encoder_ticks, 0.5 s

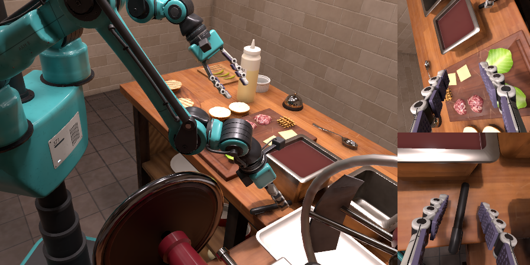R joints -1 58 144 18 61 146, 745 -95 49, 48 28 -83, 51 -86 0, 50. L joints -6 12 139 3 47 124, 591 111 248, 67 -11 -74, -67 -53 -52, 50. Torso joints 355. Camera 641 -781 679, -13 82 -56, 98 19 5
2035,2705,3691,2253,2743,3705,50,1981,2189,3635,2083,2588,3463,50,355

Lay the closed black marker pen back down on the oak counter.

2056,2522,3609,2264,2750,3683,50,1981,2190,3635,2083,2588,3463,49,355
